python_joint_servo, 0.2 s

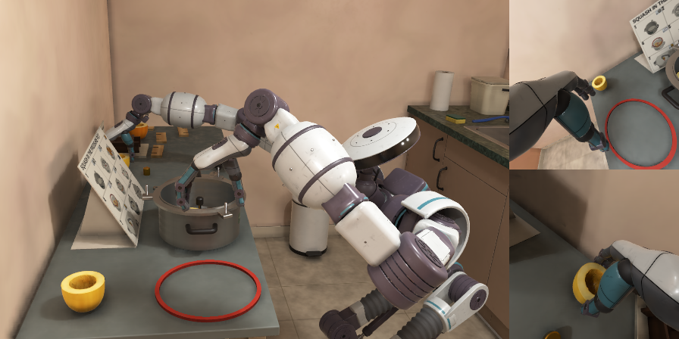R joints -5 113 42 43 119 -61 -23, 783 -892 66, 0 0 -100, 98 -17 0, 88, tips 21 3 154, 35 111 155, 9 112 154. L joints 151 39 -65 101 84 -98 46, 747 98 280, 0 0 -100, -97 26 0, 108, tips 21 6 153, 34 -122 155, 9 -123 154. Torso joints 157. Base. Camera 1144 1121 762, -41 -84 -34, -90 43 4
right.servo_j([-0.083, 1.964, 0.734, 0.758, 2.082, -1.066, -0.396])
right.gripper.move(0.088)
right.move_thumb(0.021, 0.003, 0.154)
right.move_index(0.035, 0.111, 0.155)
right.move_middle(0.009, 0.112, 0.154)
left.servo_j([2.639, 0.686, -1.127, 1.768, 1.462, -1.718, 0.808])
left.gripper.move(0.108)
left.move_thumb(0.021, 0.006, 0.153)
left.move_index(0.034, -0.122, 0.155)
left.move_middle(0.009, -0.123, 0.154)
torso.move(0.157)
base.move(0.000, 0.000, 0.000)

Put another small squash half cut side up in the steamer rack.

right.servo_j([-0.057, 1.996, 0.741, 0.715, 2.082, -1.118, -0.401])
right.gripper.move(0.073)
right.move_thumb(0.023, 0.037, 0.152)
right.move_index(0.033, 0.092, 0.154)
right.move_middle(0.009, 0.097, 0.153)
left.servo_j([2.638, 0.688, -1.126, 1.770, 1.463, -1.717, 0.808])
left.move_thumb(0.021, 0.007, 0.153)
left.move_index(0.034, -0.123, 0.154)
